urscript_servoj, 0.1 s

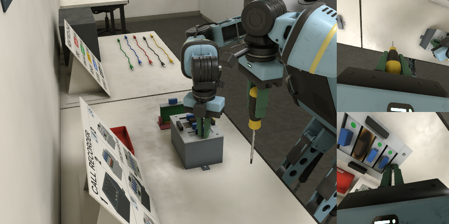R joints 105 -2 -83 78 -101 95 28, 477 82 118, 0 0 -100, -77 64 0, 9. L joints 134 61 -85 110 -73 107 -127, 435 313 312, -1 0 -100, 1 -100 0, 29. Torso joints 425. Base. Camera 794 965 702, -20 -85 -48, -97 25 -4
servoj([1.8360, -0.0296, -1.4561, 1.3564, -1.7618, 1.6496, 0.4881]) # right
rq_move(235) # right
servoj([2.3430, 1.0568, -1.4908, 1.9233, -1.2688, 1.8644, -2.2130]) # left
rq_move(188) # left
set_torso([0.425])
set_base([0.000, 0.000, 0.0000])

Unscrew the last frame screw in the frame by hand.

servoj([1.8360, -0.0302, -1.4564, 1.3571, -1.7622, 1.6498, 0.4889]) # right
rq_move(239) # right
rq_move(255) # left
set_base([0.000, 0.000, -0.0001])
